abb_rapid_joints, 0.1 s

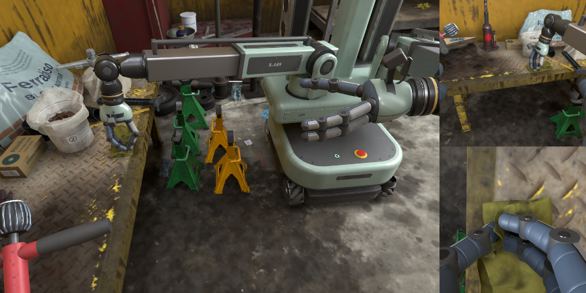R joints 74 98 253 10 -91 8, 280 -829 472, 21 -7 -98, 14 -99 10, 0, tips 0 -20 148, 12 -5 143, -12 -7 143. L joints -29 106 244 76 -81 19, 540 -370 760, -27 -95 -18, -96 28 0, 126, tips 0 75 145, 12 -74 147, -12 -74 147. Torso joints 106. Camera 916 -546 1024, -73 3 -68, 8 100 -4
T_ROB_R: MoveAbsJ [74.4,98.2,253.3,10.3,-91.1,7.8], vmax, fine, tool0;
T_ROB_R: g_MoveTo 0.0;
T_ROB_R: Set_thumb [0.0,-19.5,148.0];
T_ROB_R: Set_index [11.5,-4.7,143.1];
T_ROB_R: Set_middle [-11.5,-6.5,143.4];
T_ROB_L: MoveAbsJ [-28.9,106.4,243.6,76.5,-80.8,18.6], vmax, fine, tool0;
T_ROB_L: g_MoveTo 126.1;
T_ROB_L: Set_thumb [0.0,75.1,145.5];
T_ROB_L: Set_index [11.5,-74.1,146.5];
T_ROB_L: Set_middle [-11.5,-74.1,146.5];
Set_torso [106.1];

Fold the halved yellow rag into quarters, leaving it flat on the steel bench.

T_ROB_R: MoveAbsJ [74.3,98.0,252.7,10.3,-90.8,7.8], vmax, fine, tool0;
T_ROB_R: g_MoveTo 3.6;
T_ROB_R: Set_thumb [0.0,-28.6,149.0];
T_ROB_R: Set_index [11.5,-6.1,142.9];
T_ROB_R: Set_middle [-11.5,-9.0,142.4];
